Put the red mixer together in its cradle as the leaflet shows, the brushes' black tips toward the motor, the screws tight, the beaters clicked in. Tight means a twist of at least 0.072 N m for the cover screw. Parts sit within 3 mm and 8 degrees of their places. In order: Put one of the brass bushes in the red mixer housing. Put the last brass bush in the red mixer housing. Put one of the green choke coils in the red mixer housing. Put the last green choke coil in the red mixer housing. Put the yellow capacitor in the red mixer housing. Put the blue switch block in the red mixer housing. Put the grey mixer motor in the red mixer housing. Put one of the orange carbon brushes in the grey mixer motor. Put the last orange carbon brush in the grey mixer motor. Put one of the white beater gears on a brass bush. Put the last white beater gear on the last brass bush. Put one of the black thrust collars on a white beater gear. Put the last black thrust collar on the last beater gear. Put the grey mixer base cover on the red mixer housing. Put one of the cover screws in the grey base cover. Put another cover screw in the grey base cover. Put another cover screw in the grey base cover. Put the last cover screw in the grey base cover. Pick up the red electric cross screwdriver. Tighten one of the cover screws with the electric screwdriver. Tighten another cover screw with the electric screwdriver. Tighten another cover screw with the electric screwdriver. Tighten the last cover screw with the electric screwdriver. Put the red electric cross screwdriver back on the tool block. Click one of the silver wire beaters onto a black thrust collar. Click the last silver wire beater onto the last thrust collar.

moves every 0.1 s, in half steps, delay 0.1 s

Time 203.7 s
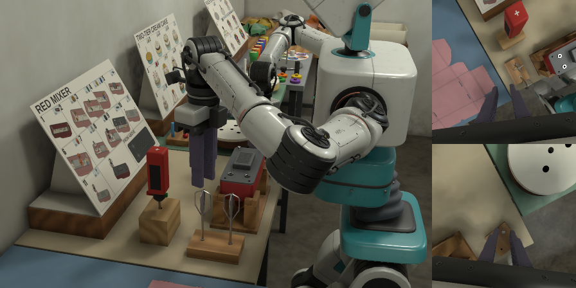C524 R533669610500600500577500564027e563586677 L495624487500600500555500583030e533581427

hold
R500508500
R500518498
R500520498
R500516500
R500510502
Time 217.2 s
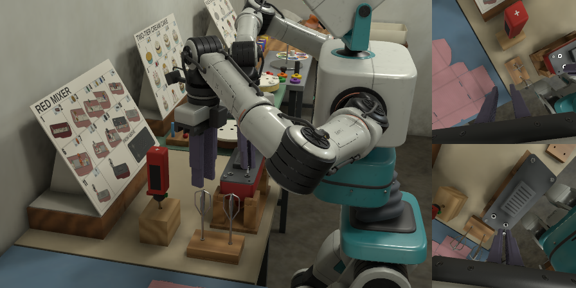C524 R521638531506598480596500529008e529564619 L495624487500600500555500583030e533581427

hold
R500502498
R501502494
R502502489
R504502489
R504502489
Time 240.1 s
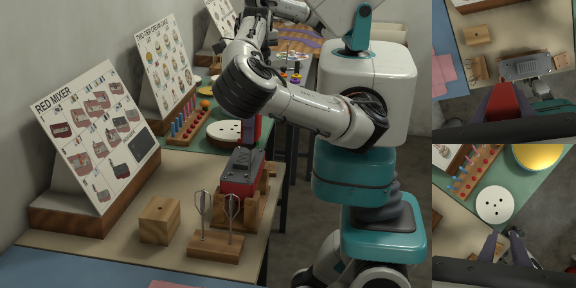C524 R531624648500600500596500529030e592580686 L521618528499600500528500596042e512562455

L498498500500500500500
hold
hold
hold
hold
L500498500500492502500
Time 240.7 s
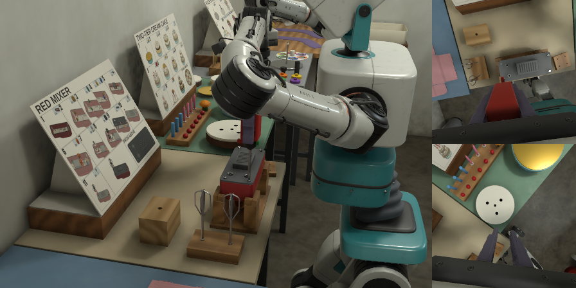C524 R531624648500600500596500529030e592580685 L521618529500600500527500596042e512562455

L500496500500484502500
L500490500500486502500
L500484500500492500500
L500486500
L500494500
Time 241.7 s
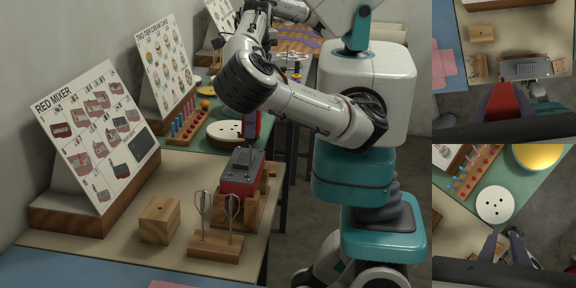C524 R531624648500600500596500529030e592580685 L522613530500600500518500598042e513559457

L516482564
L521488588502502500500
L526492603502504500500e489466602
L527498609502506500500e494468609
L526504607e500478608
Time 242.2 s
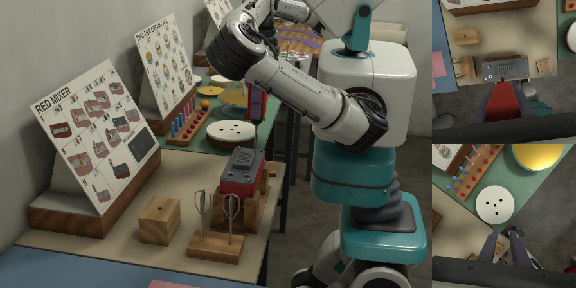C524 R531624648500600500596500529030e592580685 L527610551500600499520501598042e509552476

L522508594502502500500e503488591
L518510572502502500500
L511514547
L505518526
L502510510
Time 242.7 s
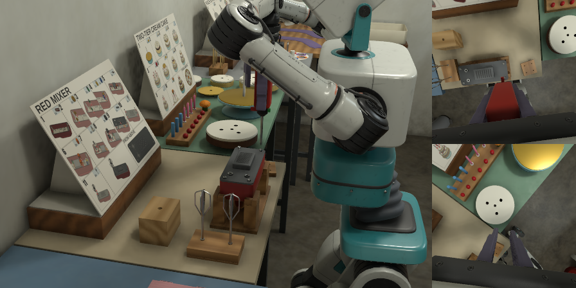C524 R531624648500600500596500529030e592580685 L532614571500600500522500598042e509550499

L500502502
hold
hold
L500504500500502500500
L498508500
L498508500
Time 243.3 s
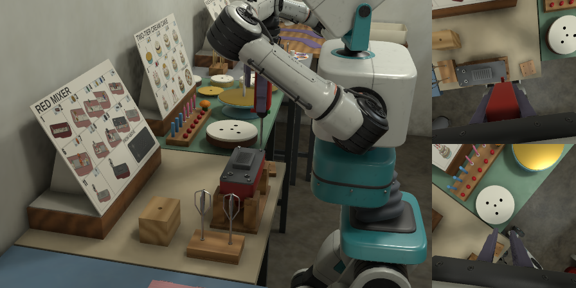C524 R531624648500600500596500529030e592580685 L532615571500600500523500597042e509550499

L500506500
L500504500
hold
hold
hold
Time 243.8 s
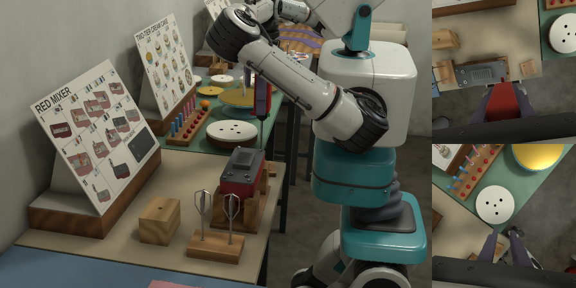C524 R531624648500600500596500529030e592580685 L531617571501600500523500597042e508551500

L500502500
L500508500
L500510500
L500512500500502502500
L500514500
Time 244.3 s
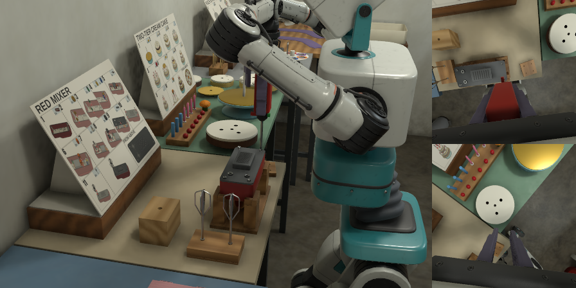C524 R531624648500600500596500529030e592580685 L532617571500600500523500597042e508551500

hold
L498514500500502500500
hold
hold
L500514500500502502500
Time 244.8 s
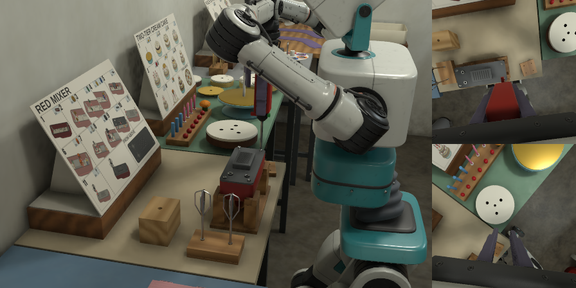C524 R531624648500600500596500529030e592580686 L532617571500600500524500597042e508551500

hold
L498512500500502500500
hold
L498514498
L500514498500502502500
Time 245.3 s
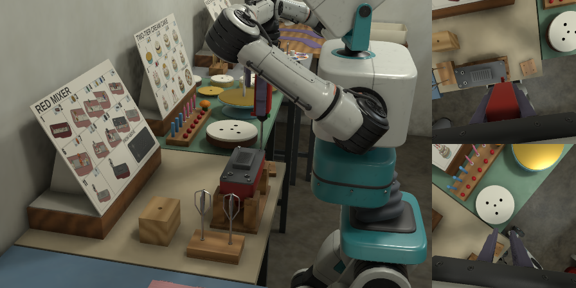C524 R531624648500600500596500529030e592580685 L532617571500600500526500597042e508551500

hold
L498514500500502500500
L498514500500502500500
hold
hold
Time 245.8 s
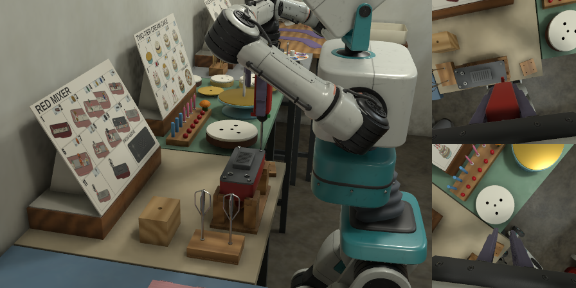C524 R531624648500600500596500529030e592580685 L532617571500600500527500596042e508552500

L500514500500502500500
hold
L498514500500502500500
hold
L500512498500502500500
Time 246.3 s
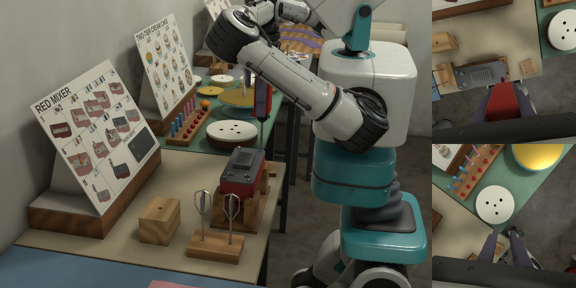C524 R531624648500600500596500529030e592580685 L532618571500600500528500596041e508552500

hold
L500514498500504502500
hold
L498514500500504500500
hold
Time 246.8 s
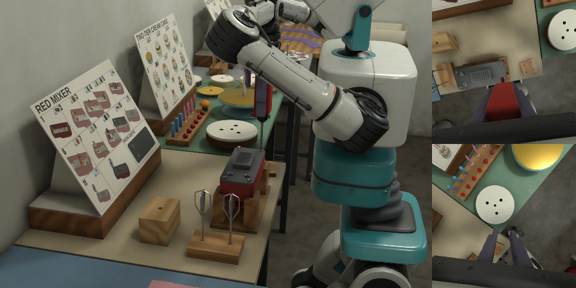C524 R531624648500600500596500529030e592580685 L532618571500600500528500596042e508552500

L498498500500500500500
hold
hold
hold
hold
L500498500500494502500
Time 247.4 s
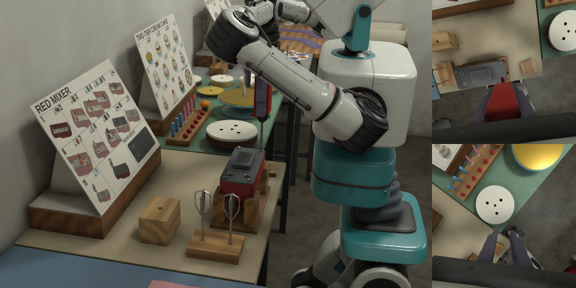C524 R531624648500600500596500529030e592580685 L532618571500600500526500596042e508552500

L500496500500486502500
L500490500500488502500
L498484500500492500500
L500486500
L500494500500498500500
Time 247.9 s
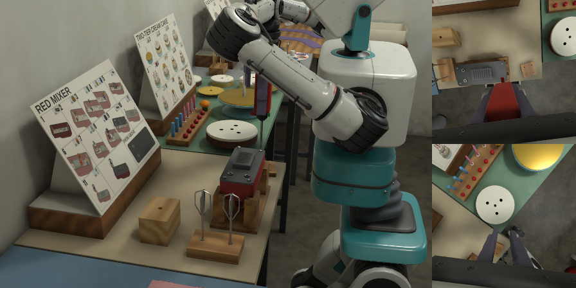C524 R531624648500600500596500529030e592580685 L531616571500600500518500598042e509550500

hold
hold
L496492501
L488486502
L471488508502504500500
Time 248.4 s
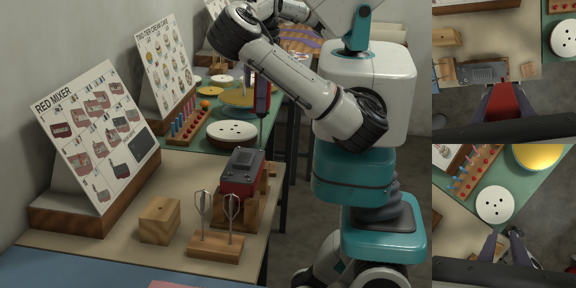C524 R531624648500600500596500529030e592580685 L530614571500600500518500598042e509550500

L456494512502506500500
L447498512500506500500
L449500512500506502500
L463502509
L479504506
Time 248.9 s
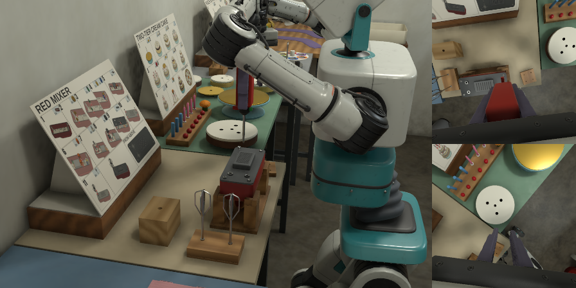C524 R531624648500600500596500529030e592580685 L519614574500600501523499597042e507553500

L491502504
hold
hold
hold
L502502498
L502508498498500498500
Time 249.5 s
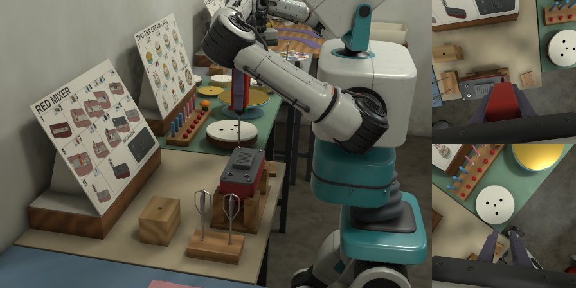C524 R531624648500600500596500529030e592580685 L517615575499600501523499597042e506554500

L500510500
L500508500
Le502496498
hold
hold
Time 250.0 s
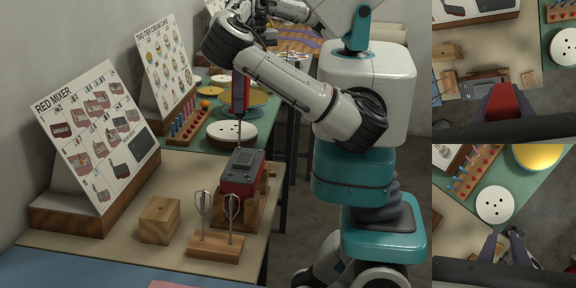C524 R531624648500600500596500529030e592580685 L517617575500600500523500597042e506555501

hold
L500502500
L500508500
L502510500500502500500
L502514500
L500514500500502500500
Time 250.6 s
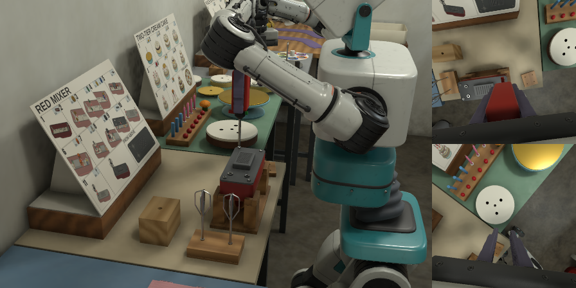C524 R531624648500600500596500529030e592580686 L517617575500600500523500597042e506555500

L500516500
hold
L500514500500502500500
hold
hold
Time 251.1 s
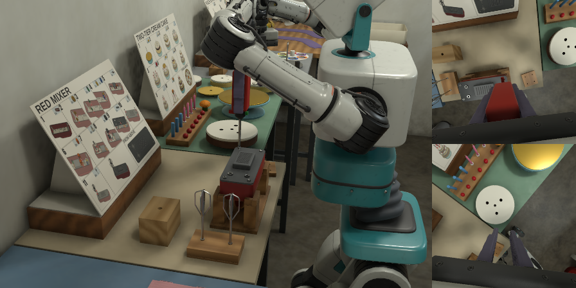C524 R531624648500600500596500529030e592580686 L517617575499600500524500597042e506555500

L500514500500502498500
hold
L500514500
L500514500498502500500
hold
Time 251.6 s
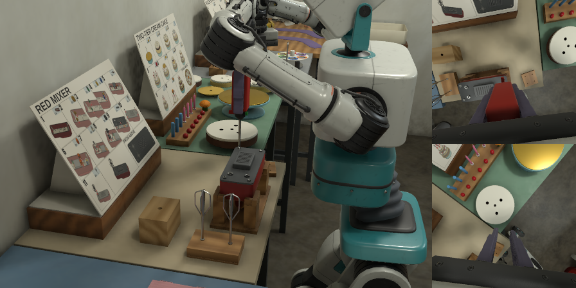C524 R531624648500600500596500529030e592580686 L517617575500600500526500597042e506555501

L500514500500502500500
L500516498500502498500
L498516498500502498500
hold
L500514500
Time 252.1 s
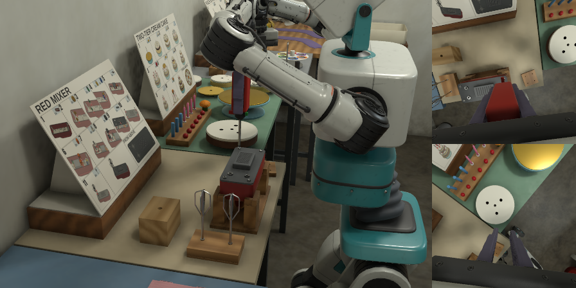C524 R531624648500600500596500529030e592580686 L517618575500600500527500596042e506556500

L500514500498502500500
L500516500
hold
L500514498500502500500
L500516498
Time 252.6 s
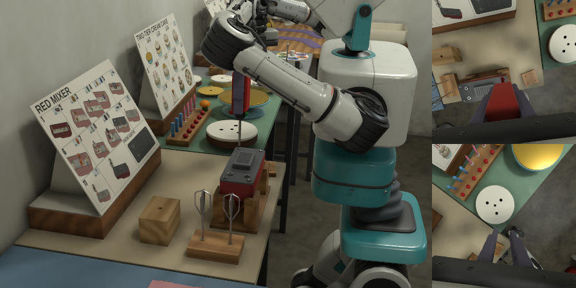C524 R531624648500600500596500529030e592580686 L517618575499600500528500596042e506555501

hold
hold
L500516500498504498500
hold
L500516500500506500500
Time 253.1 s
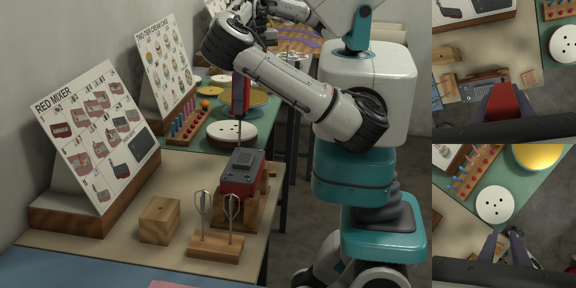C524 R531624648500600500596500529030e592580685 L517618575500600500527500596042e506556501

L498498500500500500500
hold
hold
hold
hold
hold
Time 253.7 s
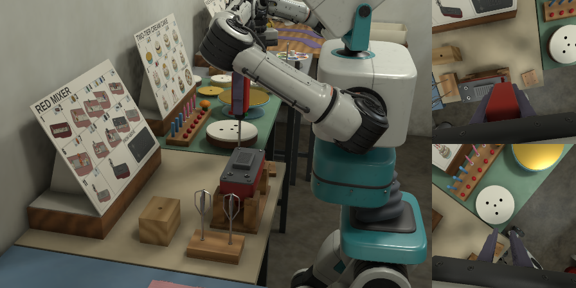C524 R531624648500600500596500529030e592580685 L517618575500600500527500596042e506556501

L500498500500494502500
L500496500500486502500
L500490500500486500500
L500484500500490500500
L500486502
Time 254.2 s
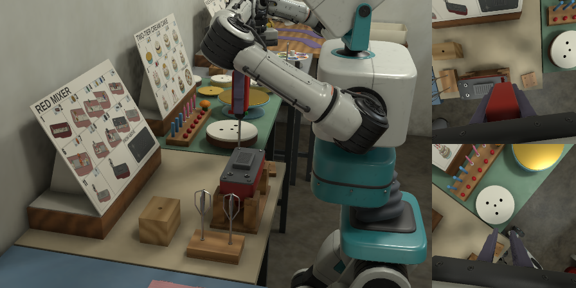C524 R531624648500600500596500529030e592580685 L517617575500600500519500598042e506555500

hold
hold
hold
L492494489
L482488479
L464490458
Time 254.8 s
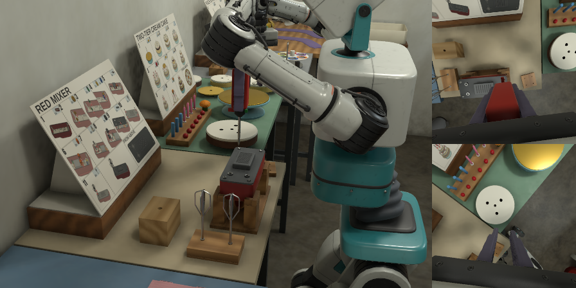C524 R531624648500600500596500529030e592580686 L516615574500600500518500598042e506554498

L448496441
L431498424500502500500e492516424
L420498413e497518417
L420500409500502500500e499522419
L420502409498502500500e502524426
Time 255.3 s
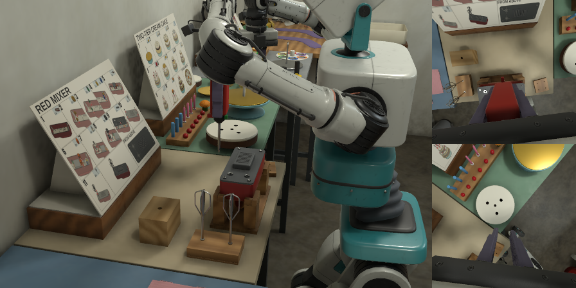C524 R531624648500600500596500529030e592580685 L499614555500600501519499598042e504560478

L418506412498504500500e506526434
L418510412e507528440
L420516411e508528444
L423526415498502502500e509528449
L436538429e507530460
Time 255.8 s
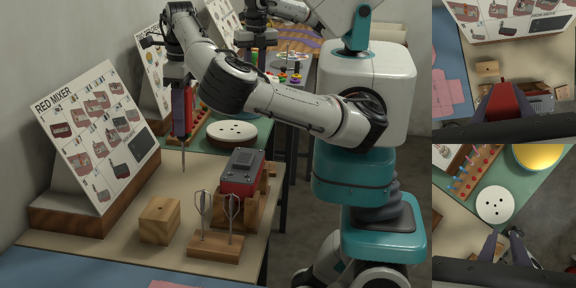C524 R531624648500600500596500529030e592580686 L477618530501600500521499598042e506567461

L452546448e505528471
L472548471e501524482
L488540488500502500500e500516490
L495524497e499510496
hold
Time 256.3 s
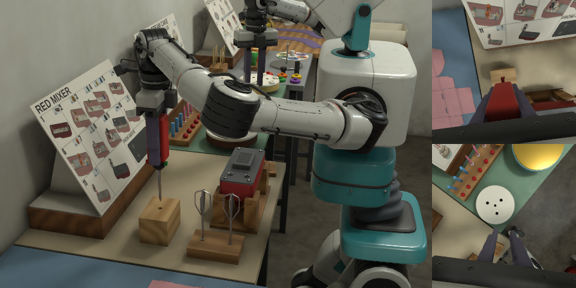C524 R531624648500600500596500529030e592580686 L468629520500600500522500597042e507573457

hold
hold
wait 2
L502504502
L502512502
L500522500
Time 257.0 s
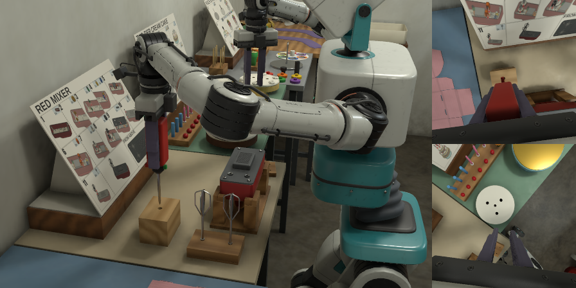C524 R531624648500600500596500529030e592580685 L468630520500600500523500597042e507574456

L500530498
L500540500
L500548500
L502550500
L500544500
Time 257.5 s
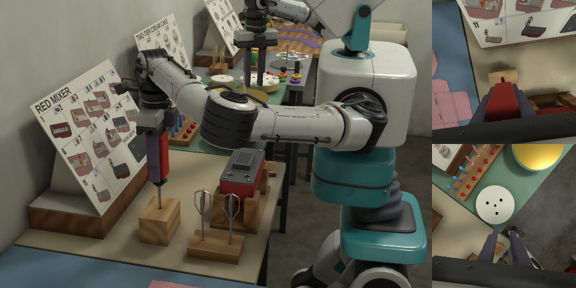C524 R531624648500600500596500529030e592580685 L468642520500600500523500597042e506579455

L500532500
L500520500
L500508500
hold
hold
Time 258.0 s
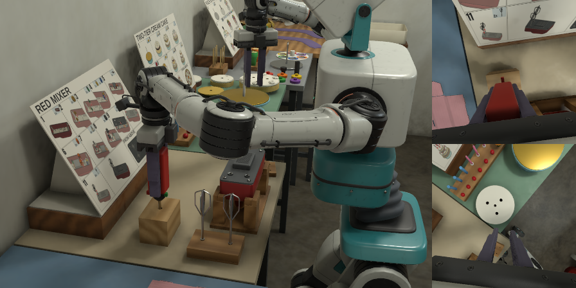C524 R531624648500600500596500529030e592580685 L468649520500600500523500597042e506582455

hold
L500500500500500500516
hold
hold
hold
hold
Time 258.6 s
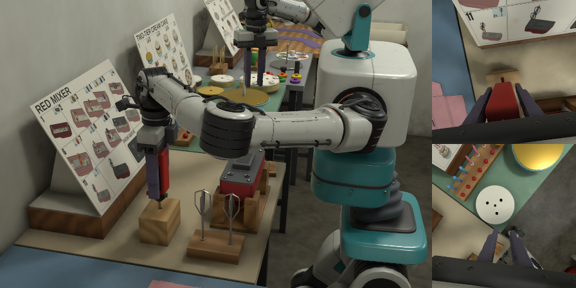C524 R531624648500600500596500529030e592580685 L468649520500600500523500597058e506582455

hold
L502488500
L502468500e502482502
L500446500e505470503
L500428500
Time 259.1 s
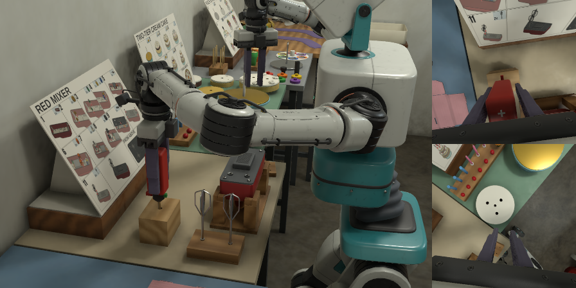C524 R531624648500600500596500529030e592580685 L468642520500600500523500597058e506578455

L500418500
L500416500
L502422500
L507430497
L522442488
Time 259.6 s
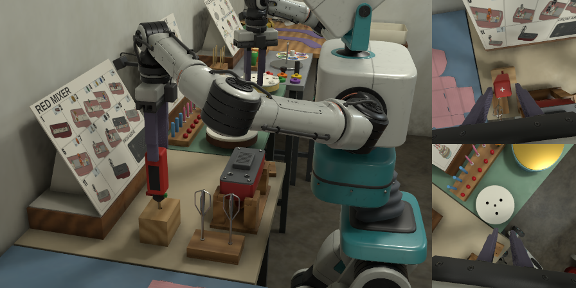C524 R531624648500600500596500529030e592580685 L469622520500600500523500597058e507572457

L543458471e525478471
L564474459500500500503
L576492451
L575514453
L568536459
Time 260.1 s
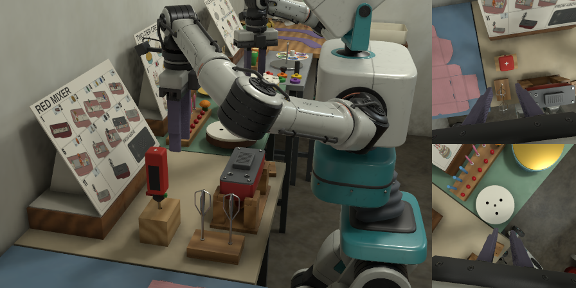C524 R531624648500600500596500529030e592580685 L483615511499600500523500597058e514569447

L553558466498500498496
L536576477
L522576488500500498500
L509560494502500498506
L502538498
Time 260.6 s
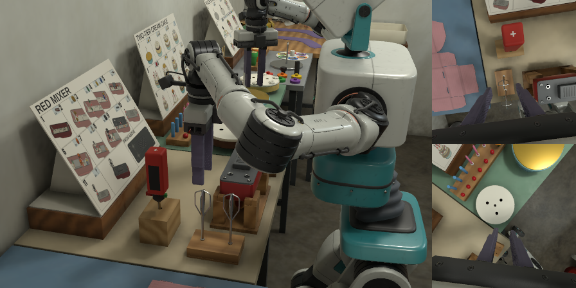C524 R531624648500600500596500529030e592580686 L494632504500600500523500597057e521578436

L500516500500500500500
hold
hold
hold
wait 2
L500512500e504496497
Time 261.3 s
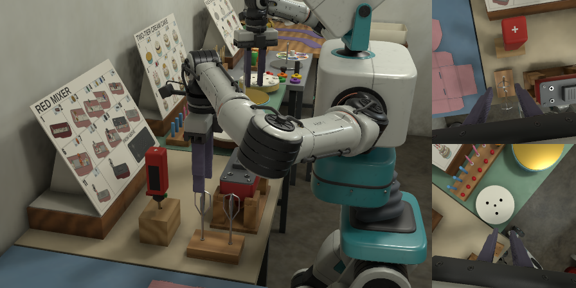C524 R531624648500600500596500529030e592580685 L494635504500600500523500597057e522580435

L500526498
L500540498
L500550500
L500556500
L500552500
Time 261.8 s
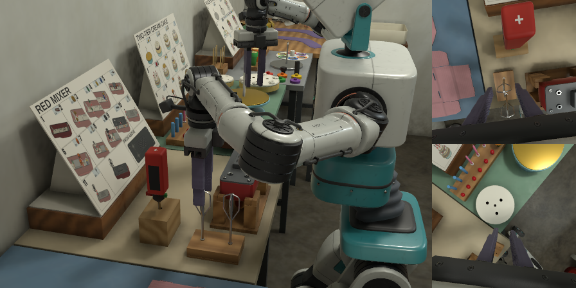C524 R531624648500600500596500529030e592580685 L494645504500600500523500597057e522582434

L500536500
L500522500
hold
hold
hold
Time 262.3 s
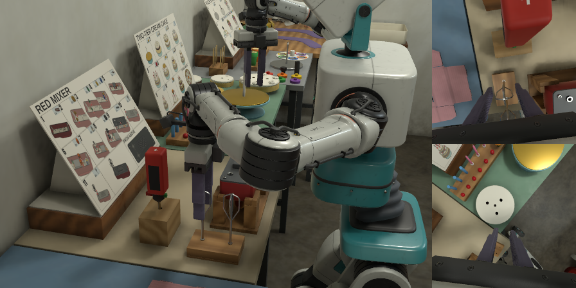C524 R531624648500600500596500529030e592580685 L494652504500600500523500597057e522585434

L500500500500500500460
L500500500500500500460
L500500500500500500460
L500500500500500500460
L500500500500500500490
L500500500500500500490
L500500500500500500490
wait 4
L500482500
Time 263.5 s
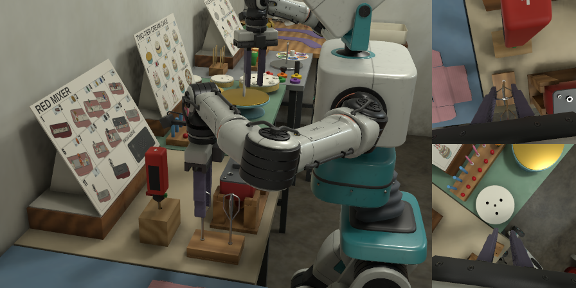C524 R531624648500600500596500529030e592580685 L494652504500600500523500597037e522585434

L500462500
L500444500
L500430502
L504414509e494464513
L509402517e492454520
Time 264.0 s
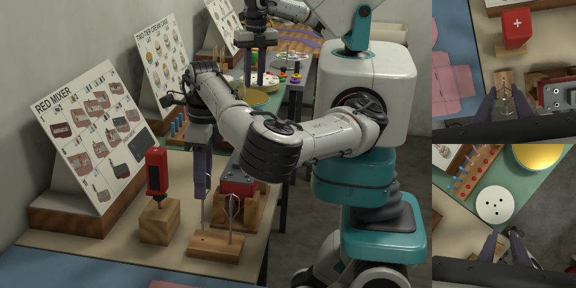C524 R531624648500600500596500529030e592580685 L495635504500600500523500597037e522579435

L516400530e486448531
L522410543
L527430558
L533450569
L540472580
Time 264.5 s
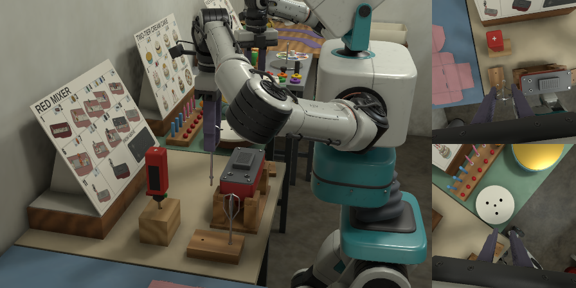C524 R531624648500600500596500529030e592580685 L501614517500600499523501597037e516566447

L543490586
L539504578e477470561
L532512563e483478550
L522520541e488492533
L510524521
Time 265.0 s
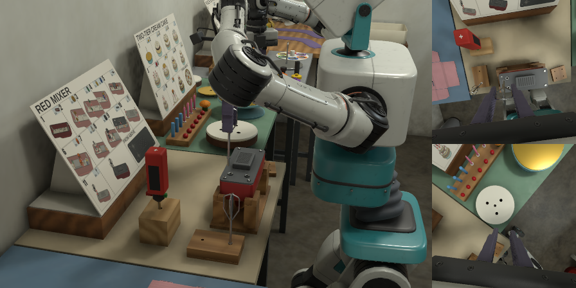C524 R531624648500600500596500529030e592580685 L510614535500600499523501597037e511559460

L503516507
hold
hold
L498500500500502500500
hold
hold
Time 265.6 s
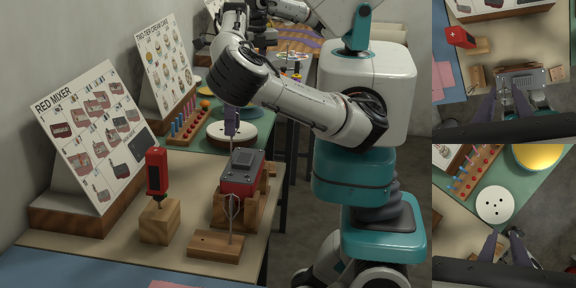C524 R531624648500600500596500529030e592580686 L511617537500600500523500597037e509560462

hold
L500502500
L500508500
L500510500
L500510500
L500510500
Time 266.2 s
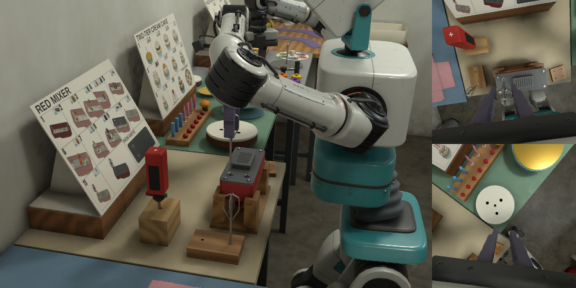C524 R531624648500600500596500529030e592580686 L510618537500600500523500597037e509560462

L500512500
L500512500
L500510500
hold
hold
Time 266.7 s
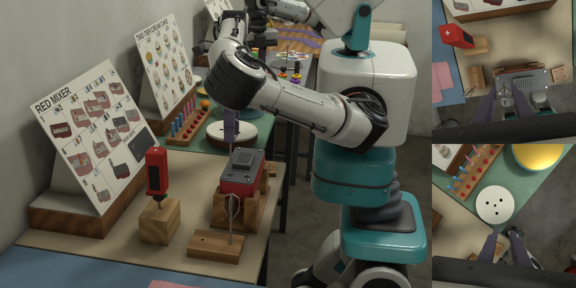C524 R531624648500600500596500529030e592580686 L510621537500600500523500597037e509562462

hold
L500506500500498500500
L500512500
L500516500
L500520500
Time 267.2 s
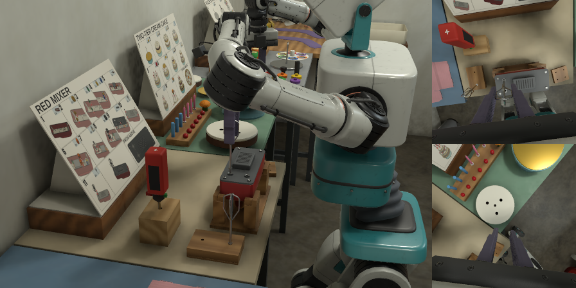C524 R531624648500600500596500529030e592580686 L510622537500600500523500597037e508562462

L500518500
L500518500
L500522500
L502524498
hold
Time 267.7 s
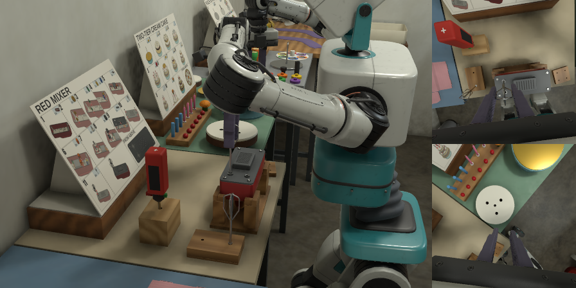C524 R531624648500600500596500529030e592580686 L510625537499600500523500597038e508564462

hold
hold
L500504498
L500494498
hold
L502494500
